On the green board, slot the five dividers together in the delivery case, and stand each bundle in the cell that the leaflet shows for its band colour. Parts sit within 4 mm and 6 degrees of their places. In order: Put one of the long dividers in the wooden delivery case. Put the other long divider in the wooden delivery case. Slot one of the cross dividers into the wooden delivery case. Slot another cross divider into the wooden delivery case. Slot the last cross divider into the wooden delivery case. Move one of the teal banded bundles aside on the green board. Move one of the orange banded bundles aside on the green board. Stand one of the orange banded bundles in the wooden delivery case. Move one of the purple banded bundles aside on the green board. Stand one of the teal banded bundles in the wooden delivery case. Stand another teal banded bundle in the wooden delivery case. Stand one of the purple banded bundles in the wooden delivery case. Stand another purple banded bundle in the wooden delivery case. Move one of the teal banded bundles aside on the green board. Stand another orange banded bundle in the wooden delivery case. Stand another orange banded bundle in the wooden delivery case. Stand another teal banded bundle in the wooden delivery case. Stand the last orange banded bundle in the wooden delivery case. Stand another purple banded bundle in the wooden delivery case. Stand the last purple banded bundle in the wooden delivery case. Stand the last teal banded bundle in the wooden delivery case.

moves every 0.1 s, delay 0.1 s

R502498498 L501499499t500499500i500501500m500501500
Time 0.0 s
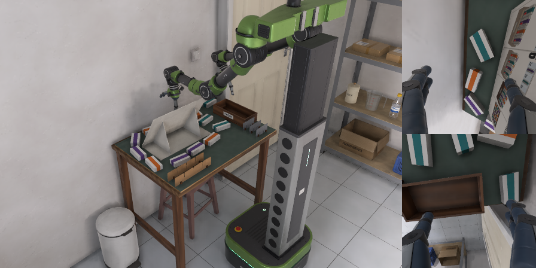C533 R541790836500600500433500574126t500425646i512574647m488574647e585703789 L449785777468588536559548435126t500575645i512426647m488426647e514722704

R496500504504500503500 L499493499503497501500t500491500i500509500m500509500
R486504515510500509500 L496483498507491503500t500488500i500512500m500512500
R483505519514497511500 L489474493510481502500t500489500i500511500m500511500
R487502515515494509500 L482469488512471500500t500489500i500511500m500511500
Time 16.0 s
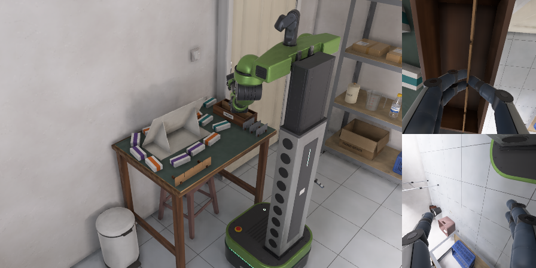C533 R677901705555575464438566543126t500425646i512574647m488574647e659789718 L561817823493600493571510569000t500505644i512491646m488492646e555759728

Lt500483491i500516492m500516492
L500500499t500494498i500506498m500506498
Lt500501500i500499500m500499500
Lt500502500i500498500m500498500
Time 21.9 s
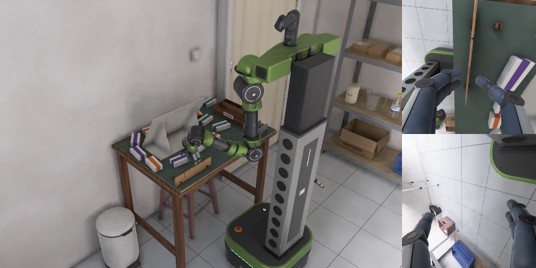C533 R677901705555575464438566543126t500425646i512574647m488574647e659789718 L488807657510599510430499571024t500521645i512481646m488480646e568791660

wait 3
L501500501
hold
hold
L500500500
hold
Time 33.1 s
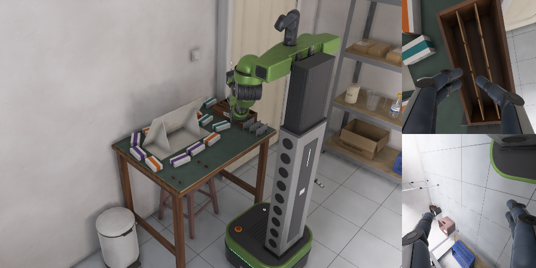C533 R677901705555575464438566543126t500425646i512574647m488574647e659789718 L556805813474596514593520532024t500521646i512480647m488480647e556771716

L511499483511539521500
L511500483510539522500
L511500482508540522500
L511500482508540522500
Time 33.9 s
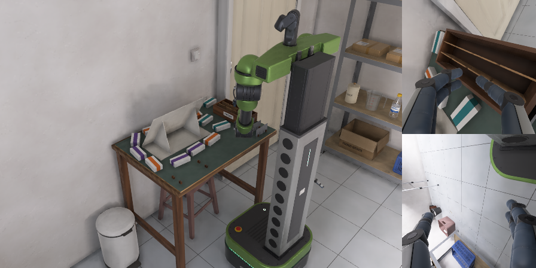C533 R677901705555575464438566543126t500425646i512574647m488574647e659789718 L564805803468573561567562460024t500521646i512480647m488480647e561784695

L513501480503541520500
L514501479502541520500
L514501479501541520500
L514501479500541520500
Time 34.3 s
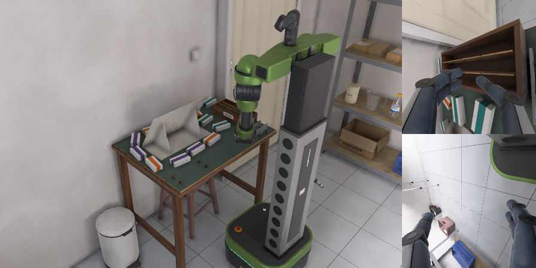C533 R677901705555575464438566543126t500425646i512574647m488574647e659789718 L568805797485565574528575440024t500521646i512480647m488480647e561787686

L515500479499541519500
L515500479499541519500
L516500478498541519500
L516499478498542519500
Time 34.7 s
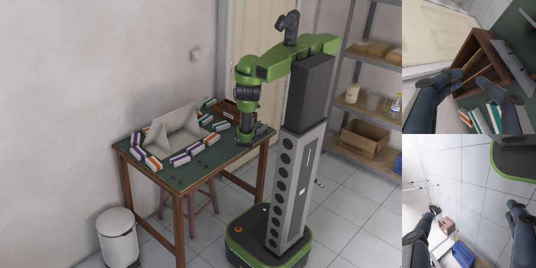C533 R677901705555575464438566543126t500425646i512574647m488574647e659789718 L574805790506565576481575437024t500521646i512480647m488480647e561789680

L516498478497542519500
L517498479497542520500
L517498480496541520500
L517498480496541520500
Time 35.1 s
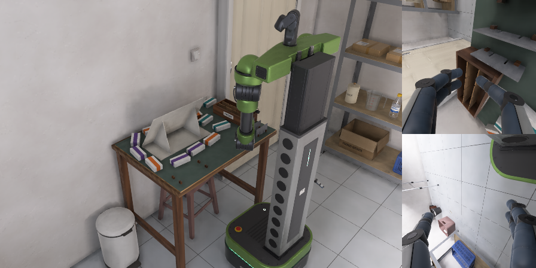C533 R677901705555575464438566543126t500425646i512574647m488574647e659789718 L580805783525571566439564454024t500521646i512480647m488480647e561790678

L518497480495541520500
L518496480495541520500
L518496480494540521500
L519497480494540521500
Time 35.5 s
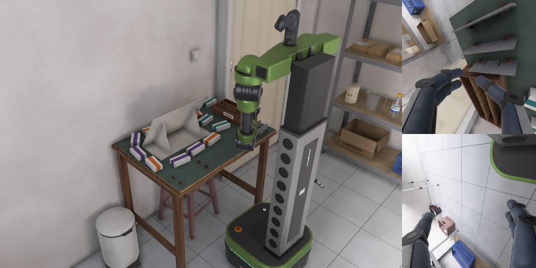C533 R677901705555575464438566543126t500425646i512574647m488574647e659789718 L586804776534581547412545486024t500521646i512480647m488480647e562789678

L519497481494540521500
L519496482494540522500
L519497482493540522500
L519498482492539523500
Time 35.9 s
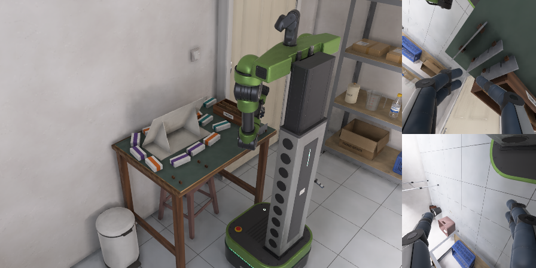C533 R677901705555575464438566543126t500425646i512574647m488574647e659789718 L592803770529592526406522526024t500521646i512480647m488480647e565789680

L518501484491538523500
L517503485491536524500
L514508489490531522500
L510511492490525519500
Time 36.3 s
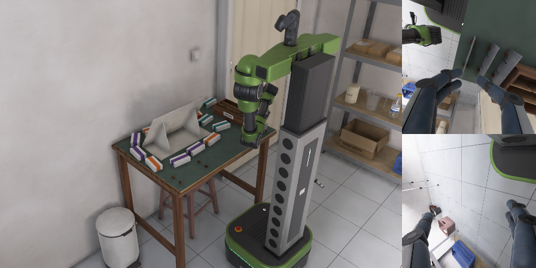C533 R677901705555575464438566543126t500425646i512574647m488574647e659789718 L597805765510599507421504561024t500521646i512480647m488480647e570788682

L506509495492516512500
L502505497
L500502498499503502500
hold
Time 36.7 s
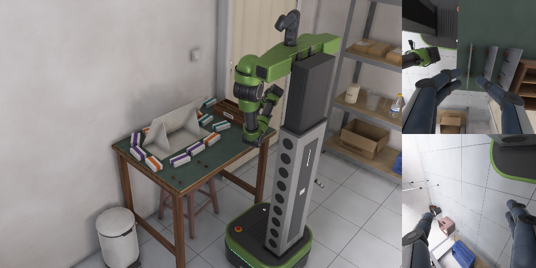C533 R677901705555575464438566543126t500425646i512574647m488574647e659789718 L599807764500600500430500571024t500521646i512480647m488480647e572787683

hold
hold
L499510499
L499521498
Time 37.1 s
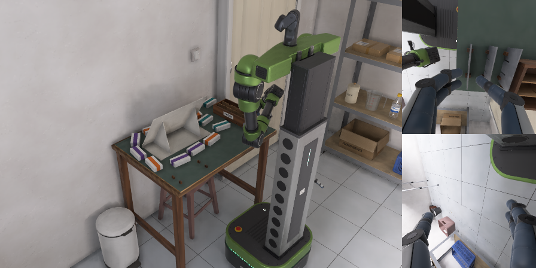C533 R677901705555575464438566543126t500425646i512574647m488574647e659789718 L599808764500600500430500571024t500521646i512480647m488480647e572787683

L499528498
L499527498
L499522498
L499517499t500495500i500505500m500504500
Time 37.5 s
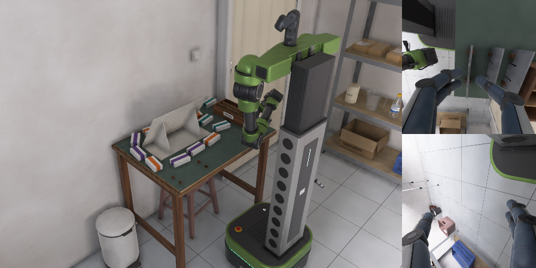C533 R677901705555575464438566543126t500425646i512574647m488574647e659789718 L598816764500600500430500571024t500521646i512480647m488480647e570788680

L499511499m500505500
Lt500494500i500506500
Lt500494500i500506500m500505500
Lt500494500i500506500m500505500
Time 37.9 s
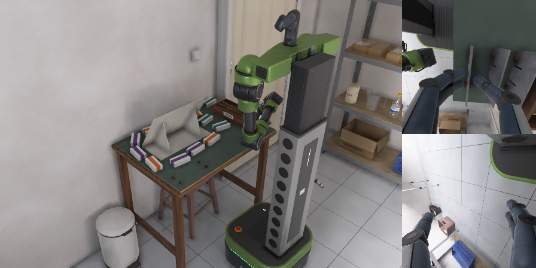C533 R677901705555575464438566543126t500425646i512574647m488574647e659789718 L598819763500600500430500571014t500516646i512485647m488484647e570788679

Lt500494500i500506500m500505500
Lt500494500i500506500m500505500
Lt500494500i500506500m500505500
L500498499m500505500
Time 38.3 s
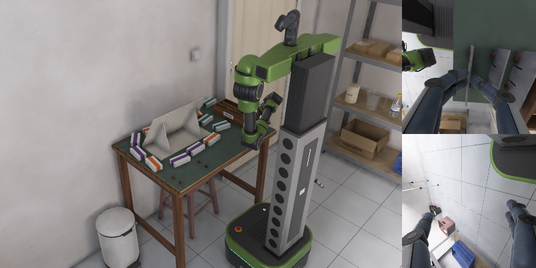C533 R677901705555575464438566543126t500425646i512574647m488574647e659789718 L598819763500600500430500571001t500509646i512491648m488490647e570788679

L500490499t500500499i500501499m500505500
L500479499t500493496i500507497m500504498
L498467500504501497500t500482491i500514493m500511494
L493460502507501494500t500473484i500521489m500517490
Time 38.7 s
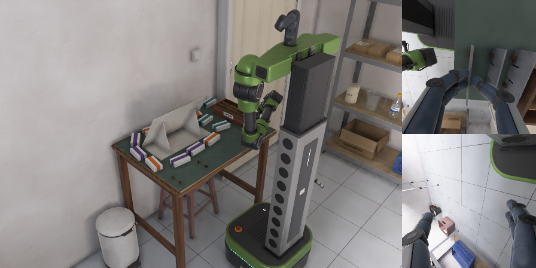C533 R677901705555575464438566543126t500425646i512574647m488574647e659789718 L598814764501600501430500571000t500508645i512493647m488492647e570788680

L481456511508501491500t500473483i500522488m500520489
L468455522507500489500t500475484
L456462538504500491500i500523488
L450473550502500493500t500476485
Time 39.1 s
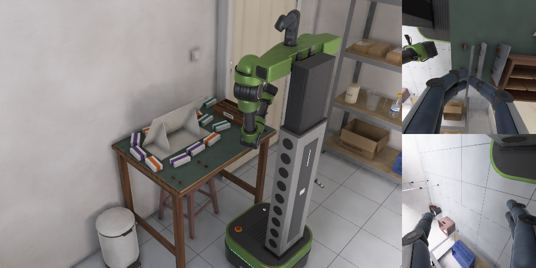C533 R677901705555575464438566543126t500425646i512574647m488574647e659789718 L592801768510599508431501572000t500506645i512493647m488492646e568788681

L449483559500499497500
L450488564499499500500
L454491566498499502500
L457494567497499504500
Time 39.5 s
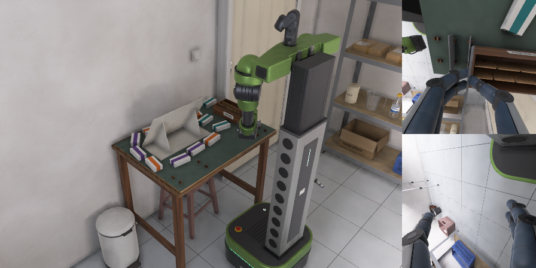C533 R677901705555575464438566543126t500425646i512574647m488574647e659789718 L574795790514599507430504571000t500506645i512493647m488492646e565781699

L461497565495500505500
L466500562493500506500
L473504553491500506500
L479508544490500506500
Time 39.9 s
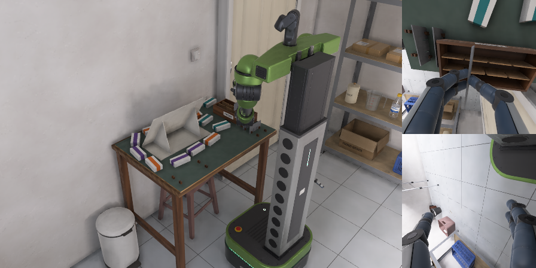C533 R677901705555575464438566543126t500425646i512574647m488574647e659789718 L562795811508600499430506571000t500506645i512493647m488492646e563769718

L487512529489501505500
L492514517490501504500
L497511507493501503500
hold
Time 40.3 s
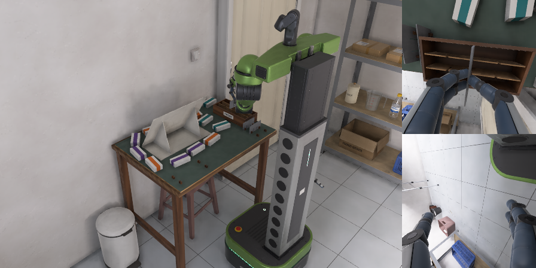C533 R677901705555575464438566543126t500425646i512574647m488574647e659789718 L559799819504599488430511570000t500506645i512493647m488492646e562760727

hold
hold
hold
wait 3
L501499498
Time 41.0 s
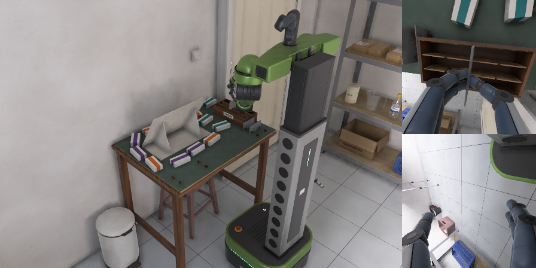C533 R677901705555575464438566543126t500425646i512574647m488574647e659789718 L558800819503599486430512570000t500506645i512493647m488492646e563758729

Lt500476486m500521488
hold
hold
L500501498500499500500
L500504498500498500500
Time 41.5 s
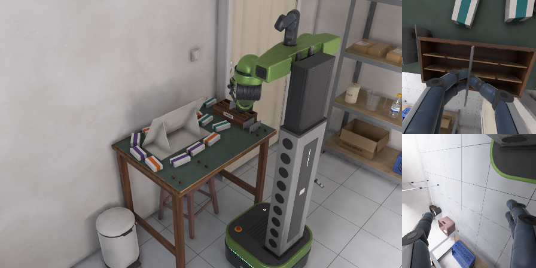C533 R677901705555575464438566543126t500425646i512574647m488574647e659789718 L559800819503599486430512570000t500506645i512493647m488492646e563758729

L500506498
L500506499
L501506499
L501505500
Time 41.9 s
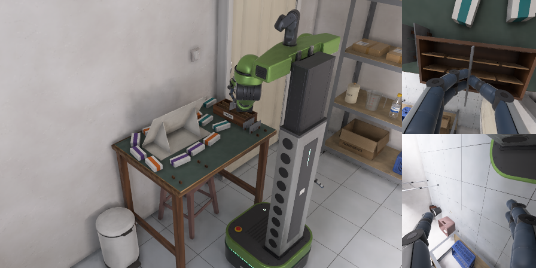C533 R677901705555575464438566543126t500425646i512574647m488574647e659789718 L559802819503599486429512569000t500506645i512493647m488492646e563758729

L501506499
L500506499
L498510497503500497500
L496513495506500495500
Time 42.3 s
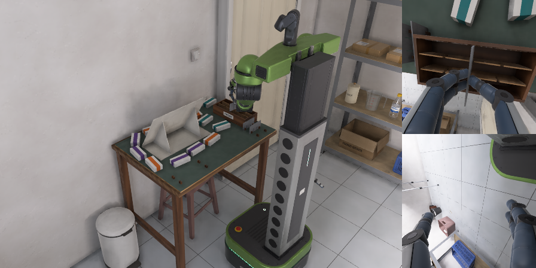C533 R677901705555575464438566543126t500425646i512574647m488574647e659789718 L559804819503599486429512569000t500506645i512493647m488492646e563758728

L496511495506500495500
hold
hold
Lt500477487i500524487
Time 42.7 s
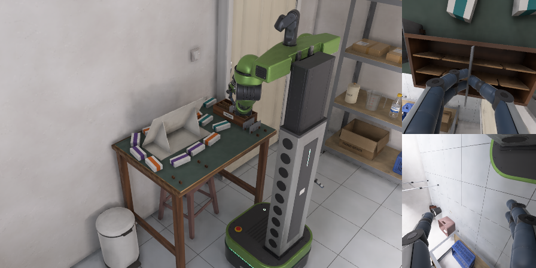C533 R677901705555575464438566543126t500425646i512574647m488574647e659789718 L558808818508599492429511570000t500506645i512493647m488492646e561763725

hold
hold
L500503498500500499500
L500507498
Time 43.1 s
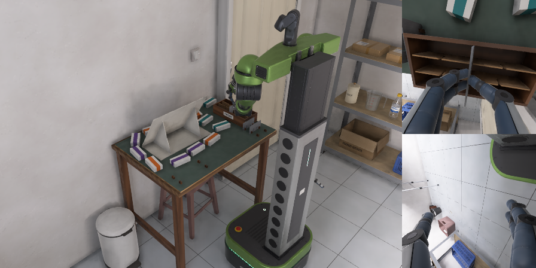C533 R677901705555575464438566543126t500425646i512574647m488574647e659789718 L558808818508599492429511570000t500506645i512493647m488492646e561763725

L500510498
L500511499
L500513499
L500516499t500482491i500518491m500516492
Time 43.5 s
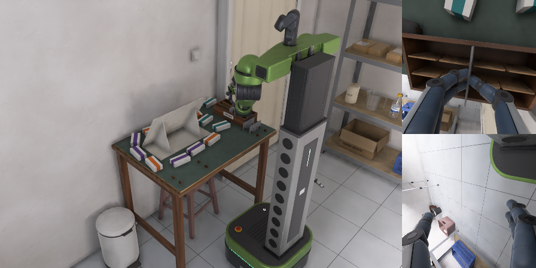C533 R677901705555575464438566543126t500425646i512574647m488574647e659789718 L558812818508599492429512570000t500506645i512493647m488492646e561763724

L500513499t500494497i500506497m500506497
L500507499t500501500i500499500m500499500
Lt500502500i500498500m500498500
Lt500503500i500496501m500497500
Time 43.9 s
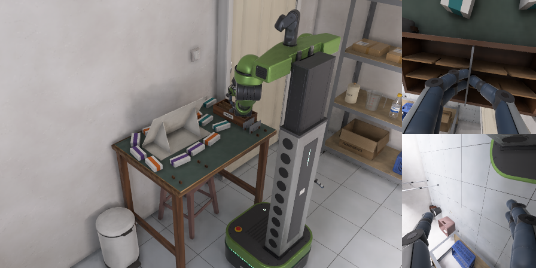C533 R677901705555575464438566543126t500425646i512574647m488574647e659789718 L558814818508599492429512570000t500508645i512492646m488490646e561763725

Lt500504500i500495501m500496500
Lt500508500i500490501m500493500
Li500489501m500496500
Li500488502m500497500
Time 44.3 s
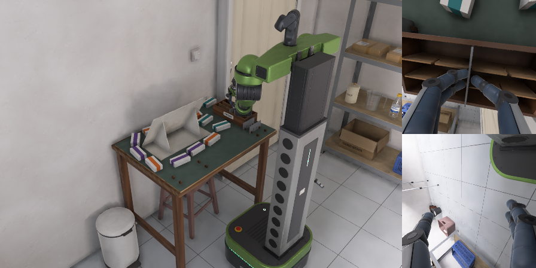C533 R677901705555575464438566543126t500425646i512574647m488574647e659789718 L558815818508599492429512570011t500515645i512489644m488485646e561763725

Li500488503
hold
Li500491503
Li500498501
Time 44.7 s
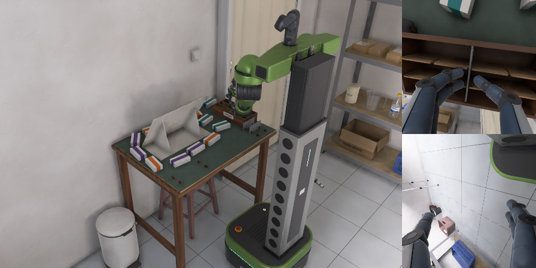C533 R677901705555575464438566543126t500425646i512574647m488574647e659789718 L558815818508599491429512570019t500517645i512479647m488484646e561763724

Li500504500
Li500506499
hold
hold
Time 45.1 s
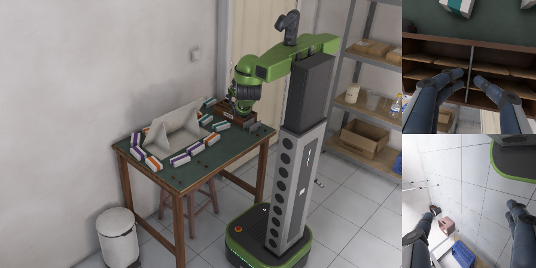C533 R677901705555575464438566543126t500425646i512574647m488574647e659789718 L558815818509599492429512570016t500517645i512483646m488484646e561763724

L500490497503499500500t500504500i500497500m500496500
L501482495505499501500
L503477488509498502500
L507477480512497503500
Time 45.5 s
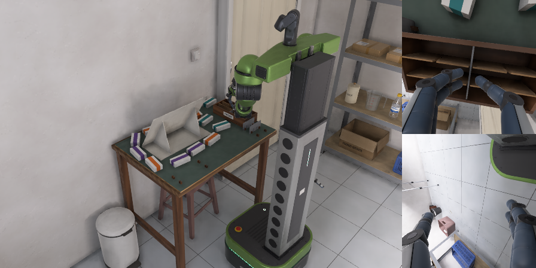C533 R677901705555575464438566543126t500425646i512574647m488574647e659789718 L559811817508600497429508570023t500521645i512481646m488481646e561766721

L512479466514495504500
L517482453514494505500
L523486440512494505500
L528490432510494506500
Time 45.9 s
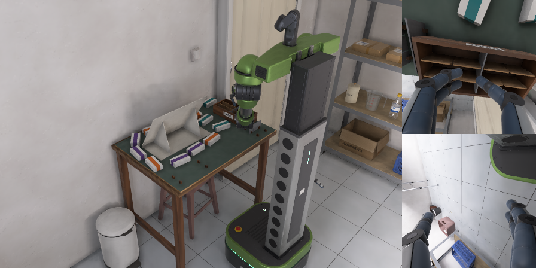C533 R677901705555575464438566543126t500425646i512574647m488574647e659789718 L563805805502599513425494565024t500521645i512480647m488480646e564778705

L534493428506495505500
L539496428503497504500
L546497434498501502500
L550500443493505500500
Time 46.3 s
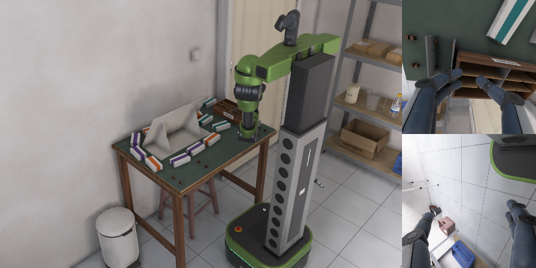C533 R677901705555575464438566543126t500425646i512574647m488574647e659789718 L573803785497598519423486562024t500521645i512480647m488480646e566785690

L546507463486508498500
L536514482482509498500
L522514496485507498500
hold
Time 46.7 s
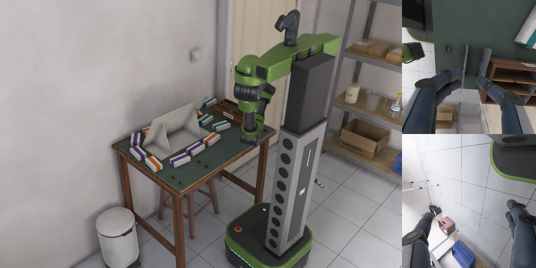C533 R677901705555575464438566543126t500425646i512574647m488574647e659789718 L588806773499600503428497570024t500521645i512480647m488480646e570786687

hold
hold
hold
L499510498500501500500
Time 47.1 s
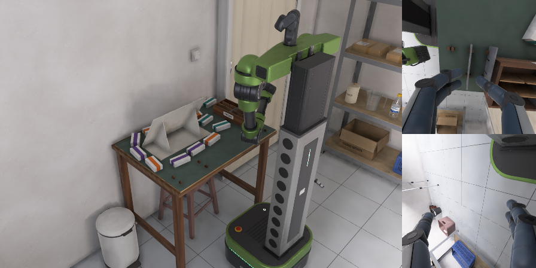C533 R677901705555575464438566543126t500425646i512574647m488574647e659789718 L589807773500600500429500571024t500521645i512480647m488480646e570786688

L499521498
L499528498
L499527498500501500500
L499522498
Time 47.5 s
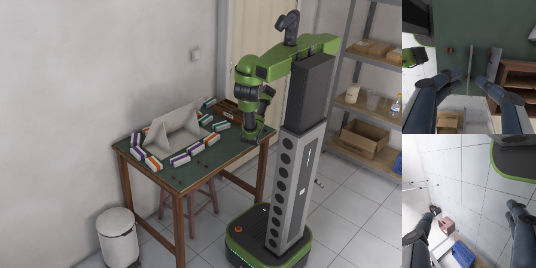C533 R677901705555575464438566543126t500425646i512574647m488574647e659789718 L589815773500600500430500571024t500521645i512480647m488480646e569787685

L499517498t500496500i500504500m500504500
L500510499i500505500
Lt500496500i500505500m500504500
L500502499t500496500i500505500m500504500
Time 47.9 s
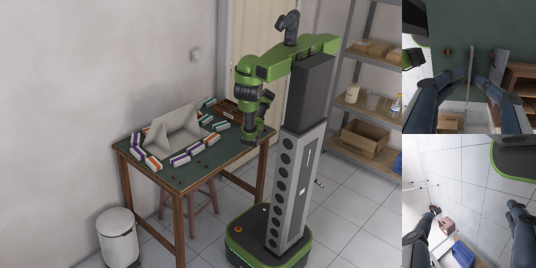C533 R677901705555575464438566543126t500425646i512574647m488574647e659789718 L589819773500600500430500572018t500518645i512483647m488483646e568787684

Lt500496500i500505500m500504500
Lt500496500i500505500m500504500
Lt500496500i500505500m500504500
Lt500496500i500505500m500504500
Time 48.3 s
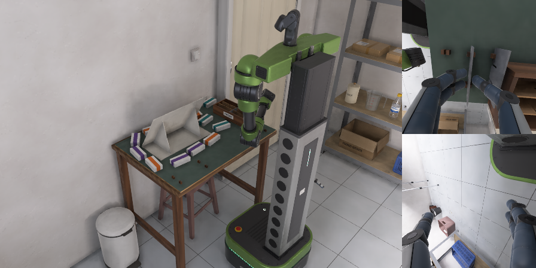C533 R677901705555575464438566543126t500425646i512574647m488574647e659789718 L589819773500600500430500572007t500513645i512489647m488488646e568787684

Lt500496500i500505500m500504500
Lt500496500i500505500m500505500
L499498499t500498500i500501500m500505500
L499490499t500501500m500505500
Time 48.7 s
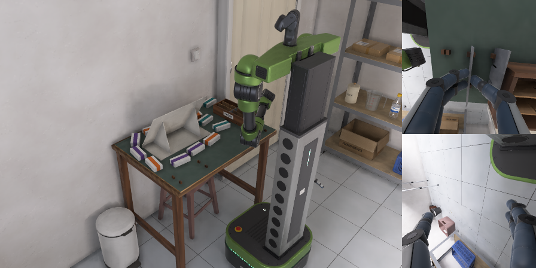C533 R677901705555575464438566543126t500425646i512574647m488574647e659789718 L589819773500600500430500572001t500510646i512493647m488492647e568787684

L499480499t500490495i500509496m500506497
L496469498503500499500t500480489i500517492m500512493
L489462497505500498500t500473484i500522489m500518490
L473458497t500475485m500518490
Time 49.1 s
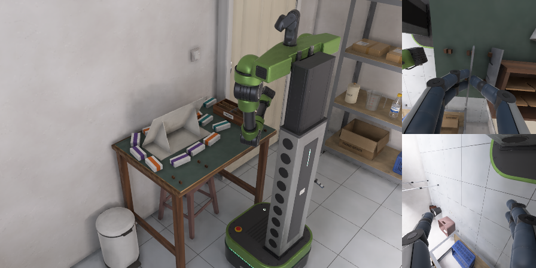C533 R677901705555575464438566543126t500425646i512574647m488574647e659789718 L588811773501600502430499572000t500508644i512494646m488493646e568787685

L458457500501500500500t500476486
L448462514496501502500
L448468531491502503500t500477487
L461476549489503503500
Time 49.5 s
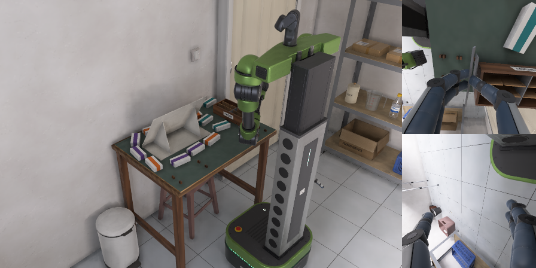C533 R677901705555575464438566543126t500425646i512574647m488574647e659789718 L573798776500600500431500572000t500508644i512494647m488494646e566785691

L477483560489503502500
L494492565492501500500
L505500563495499498500
L510510551497497497500
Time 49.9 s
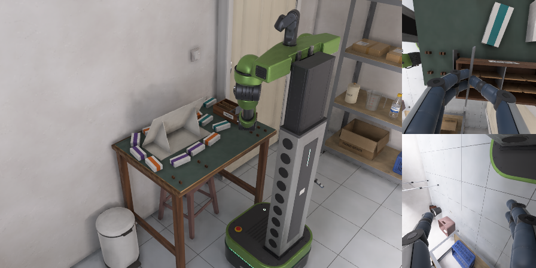C533 R677901705555575464438566543126t500425646i512574647m488574647e659789718 L568795794499599489432507573000t500508644i512494647m488494646e566777707

L511517536497497497500
L508516520
hold
hold
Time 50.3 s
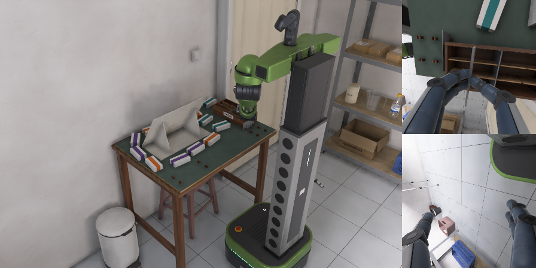C533 R677901705555575464438566543126t500425646i512574647m488574647e659789718 L571799806502599485431512571000t500508644i512494647m488494646e567767719

hold
hold
L502503498503497503500
L503506497505495506500
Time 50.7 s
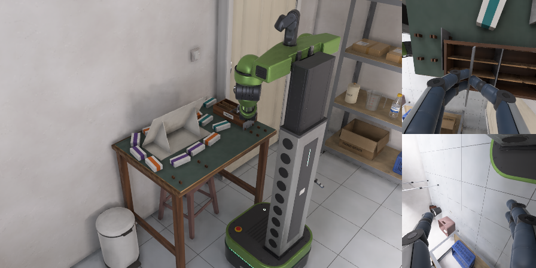C533 R677901705555575464438566543126t500425646i512574647m488574647e659789718 L571800806502599486430511571000t500508644i512494647m488494646e568767720

L503508497
L502507498503498504500
L502506499i500521488m500519489
L501505500
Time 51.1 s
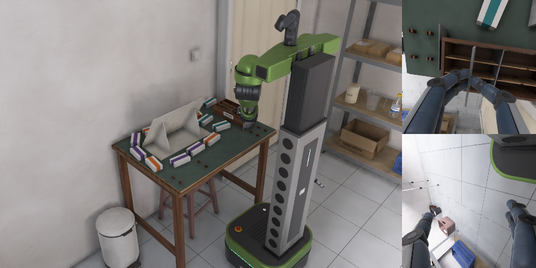C533 R677901705555575464438566543126t500425646i512574647m488574647e659789718 L572803806497599490427505568000t500508644i512494647m488494646e569769718

L501506500
L500507499
L499510497503500497500
L497513495506500494500
